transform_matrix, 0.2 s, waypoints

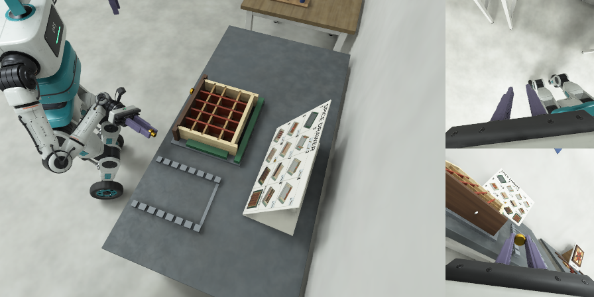R 446 -371 87, 71 -70 -6, -56 -61 55, 28. L 331 301 196, 0 0 -100, -9 -100 0, 34. Base. Camera 624 -1028 1021, 9 50 -86, 99 -17 0
right matrix: 0.426 -0.563 0.708 0.446 0.359 -0.613 -0.704 -0.371 0.830 0.554 -0.059 0.087; gripper: 0.028
left matrix: 0.996 -0.088 0.001 0.331 -0.088 -0.996 -0.003 0.301 0.001 0.003 -1.000 0.196; gripper: 0.034
base: 0.000 0.000 0.000

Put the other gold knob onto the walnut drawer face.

right matrix: 0.453 -0.481 0.750 0.460 0.484 -0.574 -0.661 -0.346 0.749 0.662 -0.027 0.081; gripper: 0.000
left matrix: 0.996 -0.088 0.001 0.331 -0.088 -0.996 -0.004 0.301 0.001 0.004 -1.000 0.196
